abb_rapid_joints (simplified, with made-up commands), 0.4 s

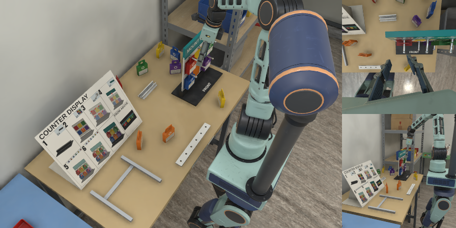R joints 73 12 34 111 1 54 -54, 375 -267 1107, 15 6 -99, 23 -97 -2, 54. Torso joints 416. Base. Camera -75 672 2018, 34 -52 -79, -84 -55 0
MoveAbsJ [73.1,12.4,34.0,111.1,1.2,54.1,-53.6], v10, fine, tool0;
g_MoveTo 54.5;
Set_torso [415.9];
Set_base [0.0,0.0,0.0];

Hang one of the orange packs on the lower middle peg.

MoveAbsJ [76.8,12.9,40.1,107.0,1.9,62.3,-68.3], v100, fine, tool0;
g_MoveTo 56.2;
Set_base [0.0,0.1,0.0];
